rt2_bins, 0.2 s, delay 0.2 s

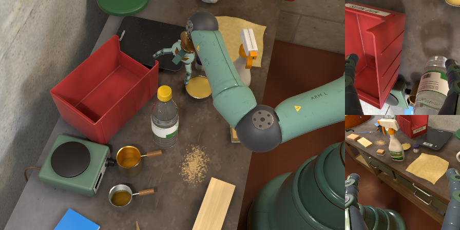R 355 -93 299, 2 94 -34, 99 -5 -9, 83, tips 0 -50 96, 0 49 97. L 368 454 146, 26 27 -93, -84 -40 -36, 83, tips 0 49 96, 0 -49 97. Camera -176 768 949, 45 -27 -85, -49 -87 1

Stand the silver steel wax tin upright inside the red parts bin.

0 128 128 128 128 128 128 0 128 128 128 128 128 128 125 116 115 102 123 141 0 128 128 128 128 128 128
